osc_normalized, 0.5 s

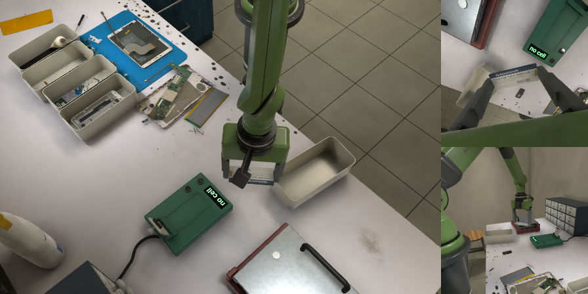R 327 282 873, 0 0 -100, 69 -73 0, 87. Camera 590 506 1533, -33 -40 -85, -75 66 -2

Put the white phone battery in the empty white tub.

[-0.412, 0.189, -0.048, 0.002, -0.001, 0.550, -0.57]
